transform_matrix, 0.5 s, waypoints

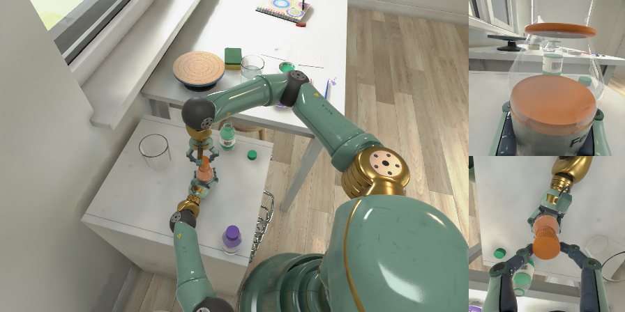R 432 -194 131, 0 0 -100, 95 31 0, 24, tips 0 -18 96, 0 17 96. L 430 -224 42, -8 -100 0, -100 8 0, 8, tips 0 14 94, 0 -5 94. Camera 290 144 701, 10 -54 -83, -97 -24 4
right matrix: -0.309 0.951 0.003 0.432 0.951 0.309 0.004 -0.194 0.002 0.004 -1.000 0.131; gripper: 0.024; thumb: 0.000 -0.018 0.096; index: 0.000 0.017 0.096
left matrix: 0.005 -0.996 -0.085 0.430 -0.001 0.085 -0.996 -0.224 1.000 0.005 0.000 0.042; gripper: 0.008; thumb: 0.000 0.014 0.094; index: 0.000 -0.005 0.094

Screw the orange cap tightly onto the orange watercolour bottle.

right matrix: -0.308 0.951 0.003 0.431 0.951 0.308 0.004 -0.194 0.002 0.004 -1.000 0.128; gripper: 0.009; thumb: 0.000 -0.005 0.092; index: 0.000 0.000 0.090
left matrix: 0.004 -0.997 -0.083 0.430 -0.001 0.083 -0.997 -0.225 1.000 0.004 -0.001 0.042; gripper: 0.000; thumb: 0.000 0.007 0.092; index: 0.000 0.005 0.090
